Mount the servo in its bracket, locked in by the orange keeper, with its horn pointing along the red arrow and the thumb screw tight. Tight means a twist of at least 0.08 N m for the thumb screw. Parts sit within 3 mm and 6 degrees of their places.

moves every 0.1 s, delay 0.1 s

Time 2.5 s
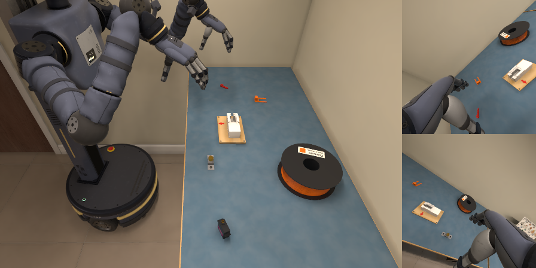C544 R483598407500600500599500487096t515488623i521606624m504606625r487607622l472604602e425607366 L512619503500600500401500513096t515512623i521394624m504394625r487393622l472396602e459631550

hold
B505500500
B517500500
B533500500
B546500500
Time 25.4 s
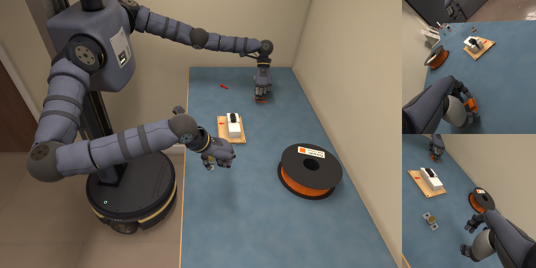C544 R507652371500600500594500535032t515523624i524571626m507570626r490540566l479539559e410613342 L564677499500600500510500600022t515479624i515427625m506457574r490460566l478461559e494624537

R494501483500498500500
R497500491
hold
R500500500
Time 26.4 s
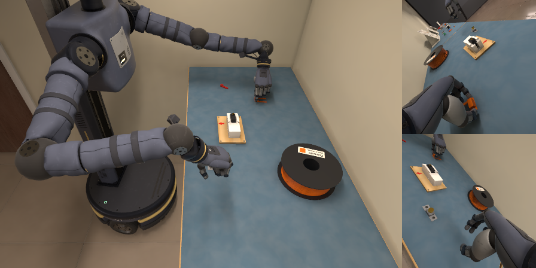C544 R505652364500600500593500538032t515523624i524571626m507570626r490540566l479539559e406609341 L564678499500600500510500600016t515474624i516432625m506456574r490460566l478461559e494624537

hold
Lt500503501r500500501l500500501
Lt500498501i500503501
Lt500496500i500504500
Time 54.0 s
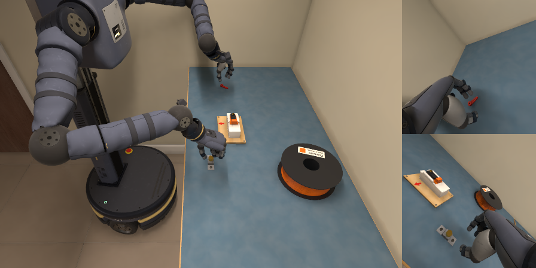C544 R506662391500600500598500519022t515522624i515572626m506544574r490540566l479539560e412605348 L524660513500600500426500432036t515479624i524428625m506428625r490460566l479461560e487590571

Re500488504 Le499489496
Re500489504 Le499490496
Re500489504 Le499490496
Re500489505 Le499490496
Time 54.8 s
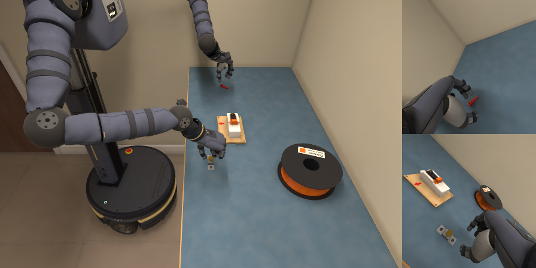C544 R506662391500600500598500519022t515522624i515572626m506544574r490540566l479539560e412595352 L524660513500600500426500432036t515479624i524428625m506428625r490460566l479461560e487581568

Re501489506 Le498489495
Re501489506 Le498490495
Re501489506 L500499500e498490495
Re501489506 Le498490494
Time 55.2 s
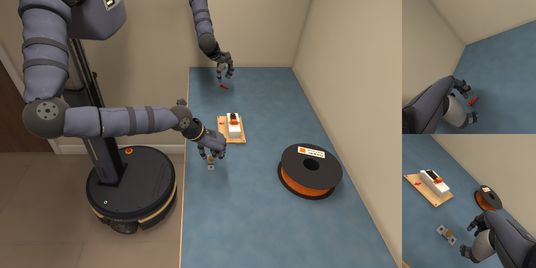C544 R506662391500600500598500519022t515522624i515572626m506544574r490540566l479539560e412590354 L524660513500600500426500432036t515479624i524428625m506428625r490460566l479461560e486576565

Re501489506 Le498489494
R500499500e501489507 Le498490494
Re501489507 Le498490494
Re501491505 Le498492495
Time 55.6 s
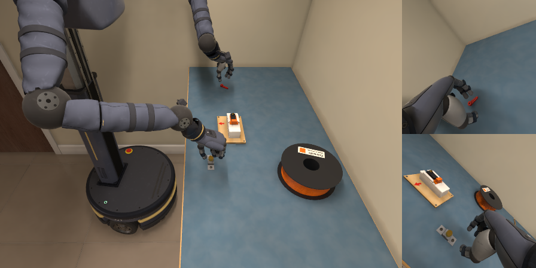C544 R506662391500600500598500519022t515522624i515572626m506544574r490540566l479539560e413585357 L524660513500600500426500432036t515479624i524428625m506428625r490460566l479461560e485572563

Re501493504 Le498494497
Re501494503 Le499495497
R500499500e501495503 L500498500e499495498
hold
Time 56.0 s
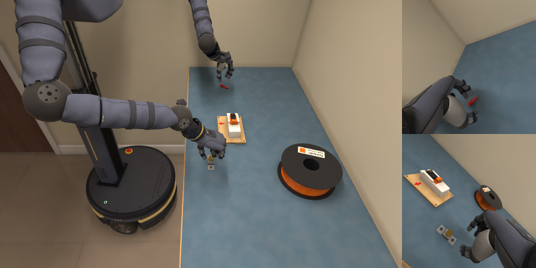C544 R506662391500600500598500519022t515522624i515572626m506544574r490540566l479539560e414582359 L524660513500600500426500432036t515479624i524428625m506428625r490460566l479461560e484569561

Re500497502 Le499497499
hold
hold
hold
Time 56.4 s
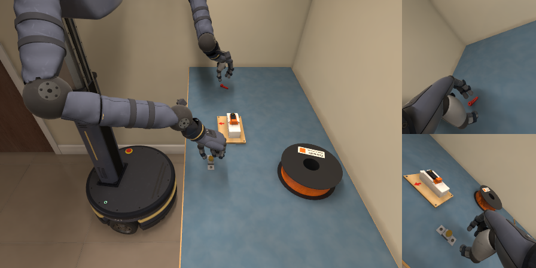C544 R506662391500600500598500519022t515522624i515572626m506544574r490540566l479539560e414581360 L524660513500600500426500432036t515479624i524428625m506428625r490460566l479461560e484568560

hold
R500499501500501500500 L500502503500499500500t500498500i500502500m500502500
R500500503 L499505507500498500500t500495500r500500499l500500499
R500501505500502500500 L499508510500497500500t500498500l499500500
R500501505499503500500 L499510512500497500500t500494499i499503499m500503499l500500499
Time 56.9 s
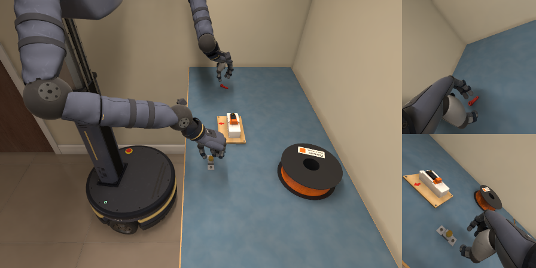C544 R506662391500600500598500518022t515522624i515572626m506544574r490540566l479539560e414581360 L524661514500600500427500431033t515477624i524429625m506429625r490460566l479461560e484568560

R499501506500503500500 L499511512500497500500t500501500i499500500m500500501l500500501
R499500506500503500500 L499512511500497500500
R499501506500503500500 L499511510500497500500i500499501m500499501
R500502506500503500500 L499511510500497500500
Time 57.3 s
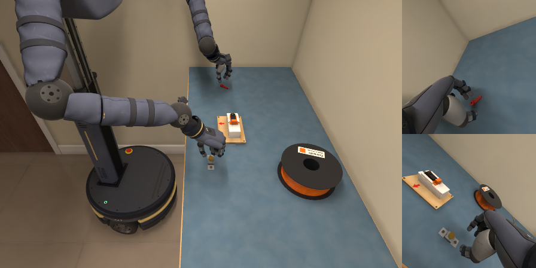C544 R506663394500600500599500514022t515522624i515572626m506544574r490540566l479539560e413584362 L524666520500600500430500428030t515475624i523430625m506430626r490460566l479461560e482570562

R500501507500503500500 L500512510500497500500
R500500507500503500500 L501512509500497500500
R500501507500503500500 L500512508500497500500e499503496
R500501506 L499511508500497500500
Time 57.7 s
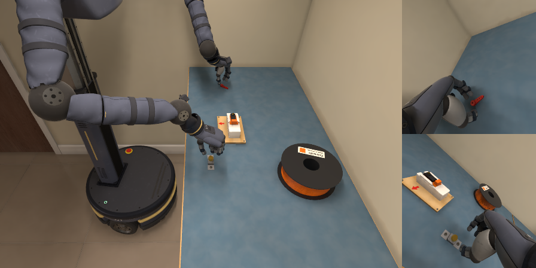C544 R506663397500600500600500509022t515522624i515572626m506544574r490540566l479539560e412586365 L524671524500600500434499425032t515476624i523430626m506430626r490460566l479461560e480573562

R500501505500502500500 L499510507500498499500
R500501505500503500500 L499510507500498500500
R499501505 L500508506500498500500
R499501504499501500500 L500506504
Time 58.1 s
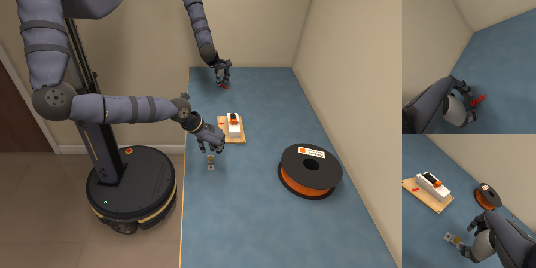C544 R506664399500600500600500505022t515522624i515572626m506544574r490540566l479539560e412588367 L524676527500600500437500423032t515476624i523430626m506430626r490460566l479461560e479575561

R499500502499501500500 L500503502
hold
hold
hold
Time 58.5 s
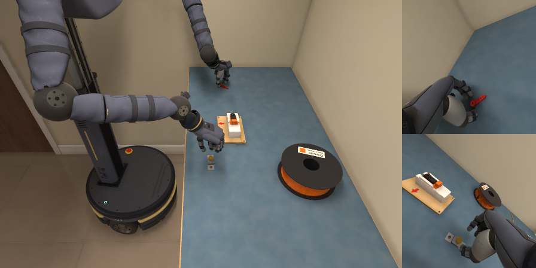C544 R505664400500600499600500504022t515522624i515572626m506544574r490540566l479539560e411589368 L524678528500600500437500422032t515476624i523430626m506430626r490460566l479461560e479575560

R500500500 L500500500t500498500i500502499m500502499l500500499
L501501500t501492499i500505499m500505498r500500499l500500498
L501502500t500498500i500502500m500502500r500500501l500500499
L500502500t501492498i500504499m500504499r500500499l500500499
Lt500499500i500499500m500500501r500500501l500500501
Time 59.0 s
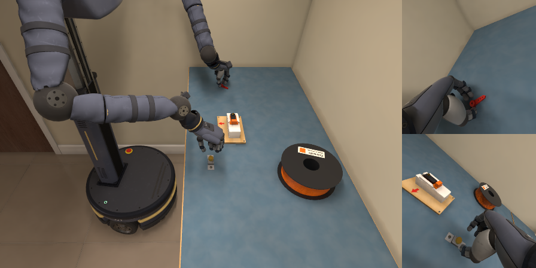C544 R505664400500600500600500504022t515522624i515572626m506544574r490540566l479539560e411589368 L524678528500600500437500422024t515472624i523433625m506433625r490460566l478461559e478576560

L500501500t499503501
L500502500
L500502499m500499500
L500501499t500501500
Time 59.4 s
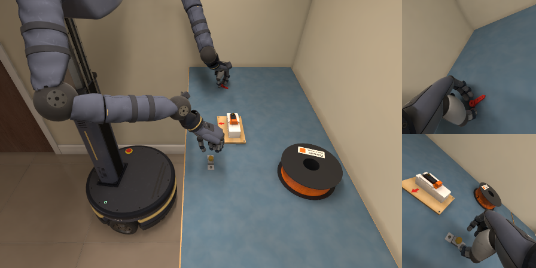C544 R505664400500600500600500504022t515522624i515572626m506544574r490540566l479539560e411589368 L524679528500600500437500422026t515473624i523432625m506433625r490460566l478461560e478576559

hold
hold
L500501500
hold
L500500500
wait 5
Lt500498500i500501500m500502500
L500501500t500495500i500503500m500505500
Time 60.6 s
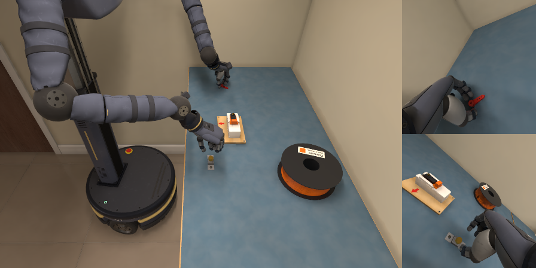C544 R505664400500600500600500504022t515522624i515572626m506544574r490540566l479539560e411589368 L524679528500600500437500422027t515474624i523432625m506433625r490460566l478461560e478576559

hold
Lt501495500i500503501m500505500
Lt501494500i500503501m500505500
Li500504500m500505500
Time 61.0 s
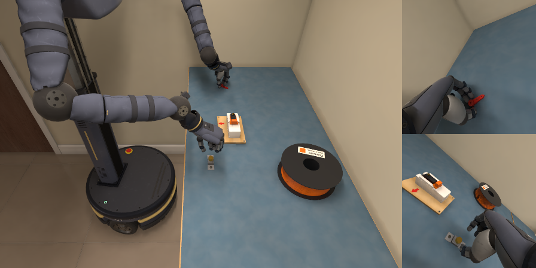C544 R505664400500600500600500504022t515522624i515572626m506544574r490540566l479539560e411589368 L524679527500600499437500422019t515471625i523436626m506438625r490460566l478461560e478576559

Lt500493500i500506500m500505500
Lt500493499i500506499m500505500
L500502502t500492499i500506500m500505500
Lt501496499i500506500m500500499
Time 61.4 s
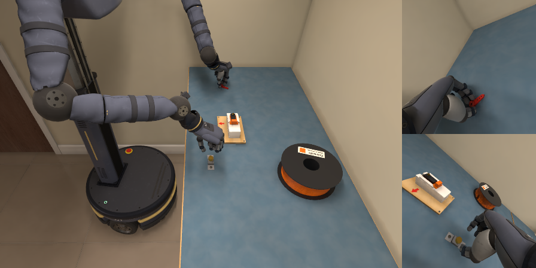C544 R505664400500600500600500504022t515522624i515572626m506544574r490540566l479539560e411589368 L524679527500600499437499422011t514469626i523442625m506444626r490460566l478461560e478576559

Lt501495499i500502500m500502499
Lt501489497i500502499m500504498r500500499l501500499
L500502501t501483495i499503498m500507498r500500497l501500497
Lt502480493i499506497m500508496
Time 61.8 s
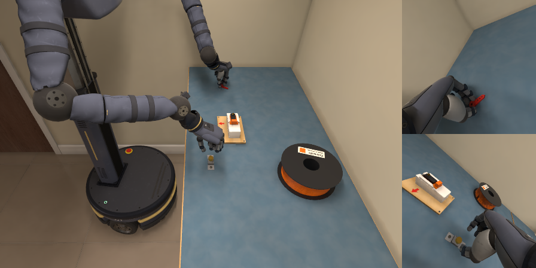C544 R505664400500600500600500504022t515522624i515572626m506544574r490540566l479539560e411589368 L524679528500600499437499422010t515469625i524444626m506445625r490460566l479461559e478576559

Lt501481494r500500497l501500497
Lt501483494m499508496r500500497l501499497
Li498507497r500500497
Lt501483495r500500497l500500498
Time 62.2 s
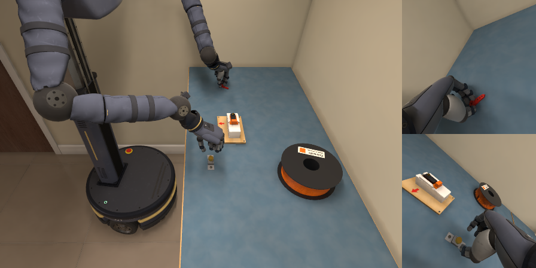C544 R505664400500600500600500504022t515522624i515572626m506544574r490540566l479539560e411589368 L524679528500600499437500422008t515466625i524443625m507445626r490460561l479460555e478576559

Lr500500497l500500498
L500501501
hold
Lr500499498l500499499
hold
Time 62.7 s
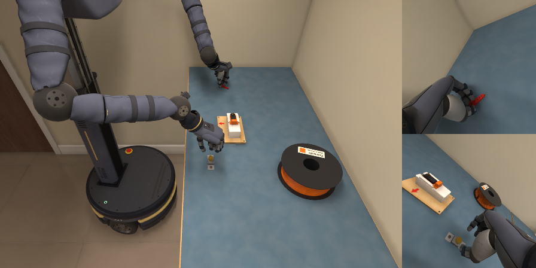C544 R505664400500600500600500504022t515522624i515572626m506544574r490540566l479539560e411589368 L524679528500600499437500422008t515466625i524443625m506444626r490460558l479460552e478576559

hold
L500500501r499499499l500499499
L500498501
L500496499
L500493498r500498499
L500492498
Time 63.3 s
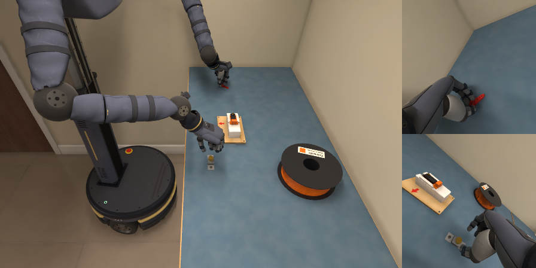C544 R505664400500600500600500504022t515522624i515572626m506544574r490540566l479539560e411589368 L524678528500600500437500422008t515466625i524443625m506444626r490459556l478458551e478576560

L500491498
hold
L501498500
L500500500
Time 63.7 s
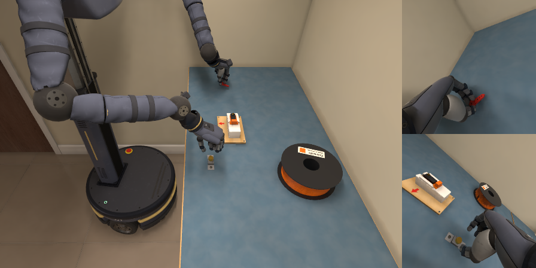C544 R505664400500600500600500504022t515522624i515572626m506544574r490540566l479539560e411589368 L524675527500600500437500422008t515466625i524443625m506444626r490457556l478458551e479575561

hold
L500499498
L501496489500503500500
L503493478500507500500
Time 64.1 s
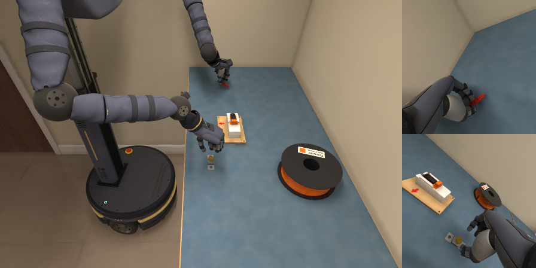C544 R505664400500600499600500504022t515522624i515572626m506544574r490540566l479539560e411589368 L524675527500600500437500422008t515466625i524443625m506444626r490457556l478458551e479575561

L505490467501511500500
L505488460501514500500e510496480
L505488461500514500500
L504489466500514500500
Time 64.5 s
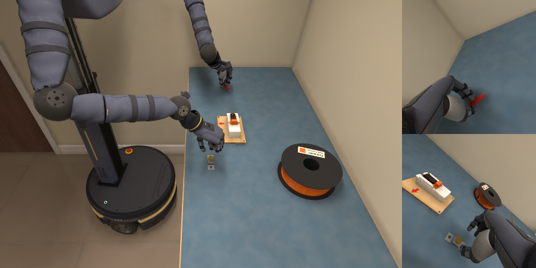C544 R505664400500600499600500504022t515522624i515572626m506544574r490540566l479539560e411589368 L526671514500600501426500432008t515466625i524443625m506444626r490457556l478458551e482574555

L503490473500515500500
L503491477499516500500e507492494
L503492479499516500500
L504492480500515500500
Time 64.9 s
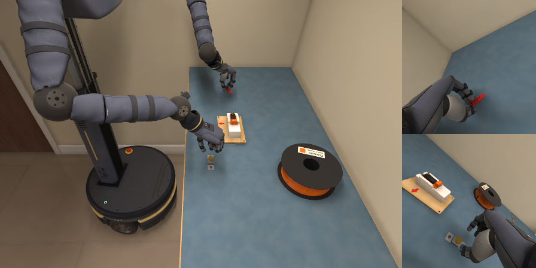C544 R505664400500600500600500504022t515522624i515572626m506544574r490540566l479539560e411589368 L527667501500600500413500450007t515466625i524443625m506444626r490457556l478458551e485571550

L504492482500515500500
L505491483500516500500
L504491485500516500500
L503492486499515500500e506490499
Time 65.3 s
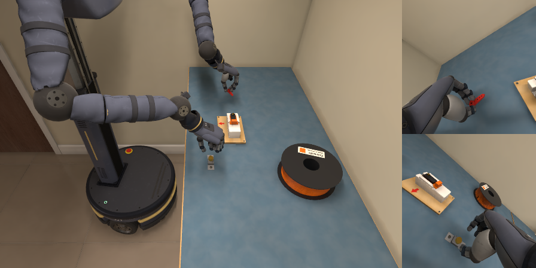C544 R505664400500600500600500504022t515522624i515572626m506544574r490540566l479539560e411589368 L529663493500600501404500472007t515466625i524443625m506444626r490457556l478458551e487568549

L504493487499515500500
L504493486500516500500
L503492486500516500500
L502492486500515500500
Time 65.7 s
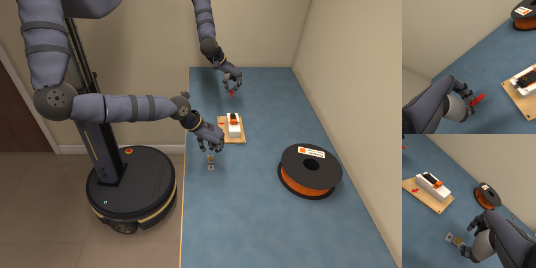C544 R505664400500600499600500504022t515522624i515572626m506544574r490540566l479539560e411589368 L531660487500600500400500495007t515466625i524443625m506444626r490457556l478458551e489564549

L502493487500515500500
L501494487500515500500
L501494487499515500500e505490498
L501493487499516500500
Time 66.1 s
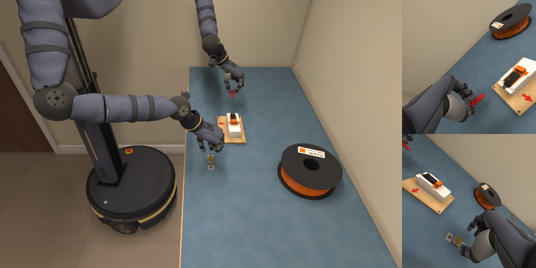C544 R505664400500600500600500504022t515522624i515572626m506544574r490540566l479539560e411589368 L532657481500600501402500518007t515466625i524443625m506444626r490457556l478458551e490561549

L500493486500516500500
L499493485500515500500
L499494487500515500500
L500494488500516500500
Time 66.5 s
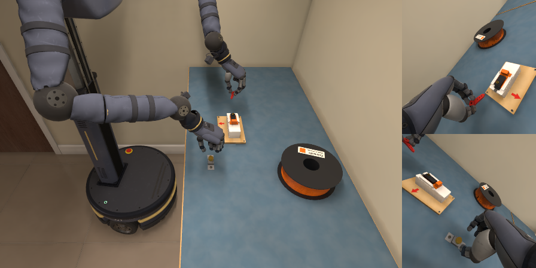C544 R505664400500600500600500504022t515522624i515572626m506544574r490540566l479539560e411589368 L532654475500600500409500541007t515466625i524443625m506444626r490457556l478458551e493557547

L500494488500515500500
L501494487500515500500t501484495i498509497e506486489
L500495487500515500500
L500496487500516501500
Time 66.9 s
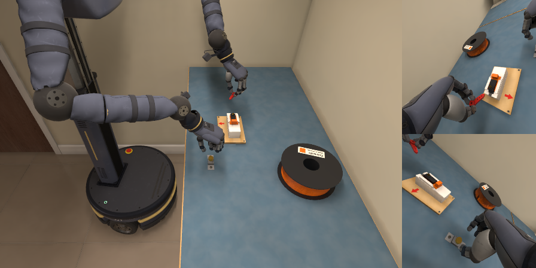C544 R505664400500600499600500504022t515522624i515572626m506544574r490540566l479539560e411589368 L532652469500600501420500561007t515466625i524443625m506444626r490457556l478458551e495552544

L499496487500516501500
L499494488499515500500
L499493489499515500500
L499494489500515500500
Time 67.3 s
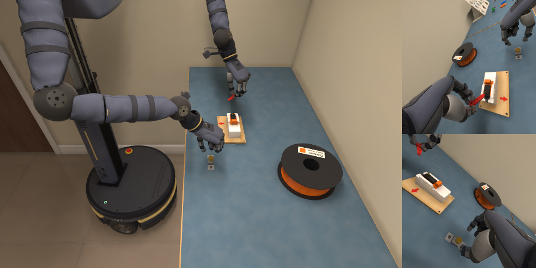C544 R505664400500600500600500504022t515522624i515572626m506544574r490540566l479539560e411589368 L531650464500600500437500578007t515466625i524443625m506445626r490457556l478458551e497546537

L499494489500515500500
L498495489500515500500
L500495492500512500500
L500497495500509500500
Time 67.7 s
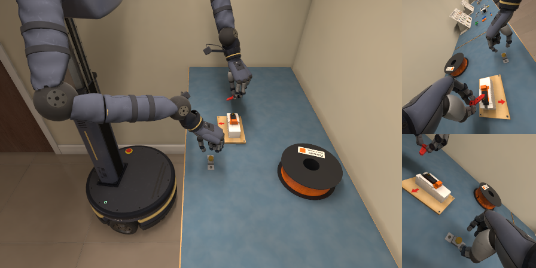C544 R505664400500600499600500504022t515522624i515572626m506544574r490540566l479539560e411589368 L531647459500600500454500589007t515466625i524443625m506445626r490457556l478458551e498538526

L499498497500507500500
L499499498501507501500e500504501
L500498496501509501500
L499497494500512500500
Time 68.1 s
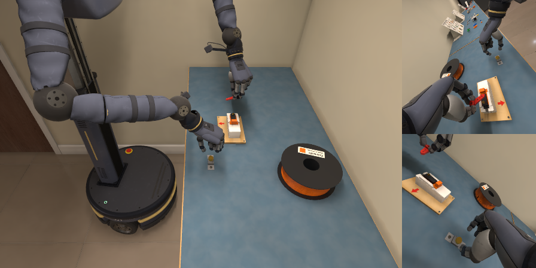C544 R505664400500600499600500504022t515522624i515572626m506544574r490540566l479539560e411590368 L531646457500600500467500594007t515466625i524443625m506445625r490457556l478458551e498537523

L499496491500515500500
L498497492500516500500e498508496
L499496493500515500500
L499497496500513500500e498510499
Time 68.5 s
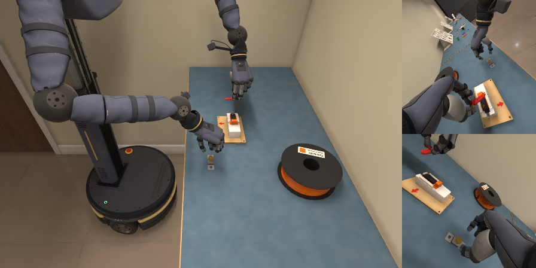C544 R505664400500600500600500504022t515522624i515572626m506544574r490540566l479539560e411590368 L530645453500600500488500599007t515466625i524443625m506445625r490457556l478458551e497540521

L499498496500512500500
L500499498500509500500
L499499498500506500500e499507501
hold
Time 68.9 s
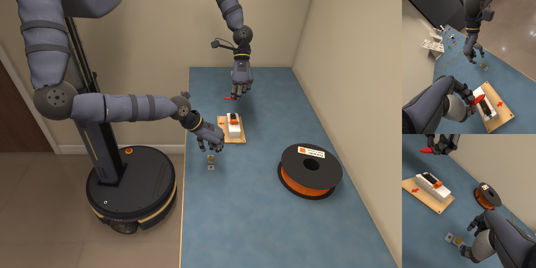C544 R505664400500600499600500504022t515522624i515572626m506544574r490540566l479539560e411589369 L530644452500600501505499600007t515466625i524443625m506445625r490457556l478458551e496543520

L500500500
hold
hold
R500499500e500502498 L500500500e501500500
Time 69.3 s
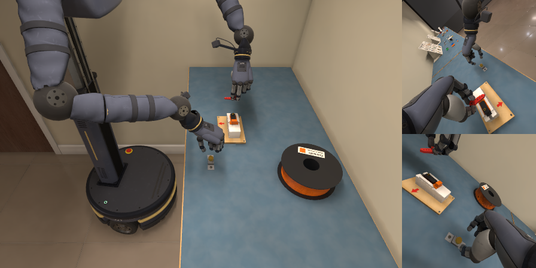C544 R505664400500600500600500504022t515522624i515572626m506544574r490540566l479539560e411589369 L530644452500600501507499600007t515466625i524443625m506445625r490457556l478458551e496544521

L500503500
Re499506496 L500508500e500508500
Re499509495 L500512500e500513500
Re499511493 L500515500e500516500
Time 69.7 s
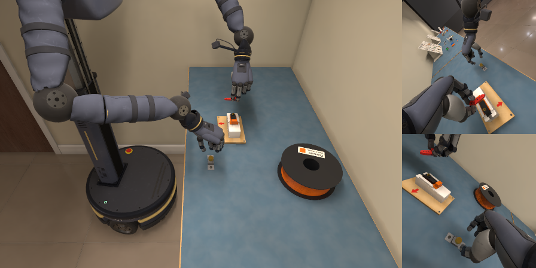C544 R505664400500600500600500504022t515522624i515572626m506544574r490540566l479539560e411590368 L530646452500600501507499600007t515466625i524443625m506445625r490457556l478458551e496546521

Re499511493 L500516500e500516500
Re499512493 L499519500e500518500
Re500512493 L500519500e500519500
Re500512493 L500518500e500518500
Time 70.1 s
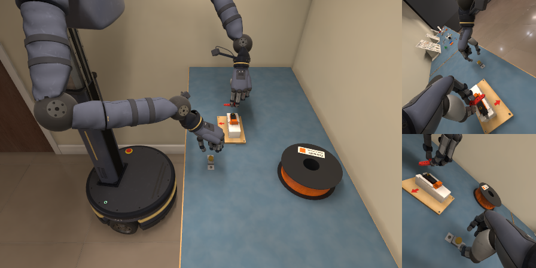C544 R505664400500600500600500504022t515522624i515572626m506544574r490540566l479539560e411595365 L530652452500600501507499600007t515466625i524443625m506445625r490457556l478458551e496553521

Re500511494 L500516500e500516500
R500500500e500509495 L500513500e500513500
L500509500
Re501503498 L499505501e500506500
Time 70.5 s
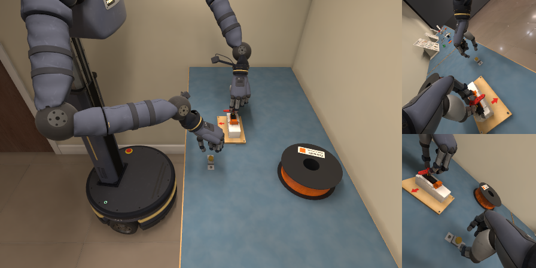C544 R505664400500600499600500504022t515522624i515572626m506544574r490540566l479539560e411600362 L530660452500600501507499600007t515466625i524443625m506445625r490457556l478458551e496560521

Lt501485495i498509496m500507497
L500501500
hold
hold
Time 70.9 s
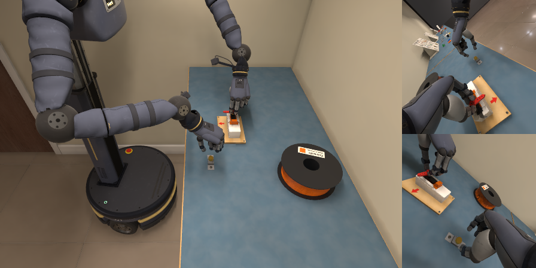C544 R505664400500600500600500504022t515522624i515572626m506544574r490540566l479539560e411601362 L530661452500600501507499600007t514466625i524444625m507445626r490457556l478458551e496562521

hold
L501501501499498500500
L502502502499496500500
L501502502
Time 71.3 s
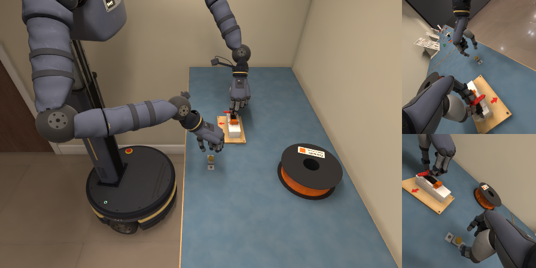C544 R505664400500600500600500504022t515522624i515572626m506544574r490540566l479539560e411601362 L530662452500600500505500600007t514466625i524444625m507445626r490457556l478458551e496562521

L501502501500499500500e500504503
hold
hold
hold
